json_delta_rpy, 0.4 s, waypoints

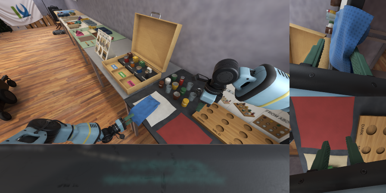R 379 -280 1033, 0 0 -100, 79 -61 0, 33. L 444 89 804, 63 -77 -1, 0 1 -100, 52. Base. Head 0 49. Camera 91 0 1438, 66 0 -75, 0 -100 0

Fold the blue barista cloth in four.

{"left": {"position": {"x": -5.0, "y": 7.4, "z": 2.7}, "grip": 0.29}, "base": {"forward": 0.0, "left": 0.2, "turn_left": 0.0}}
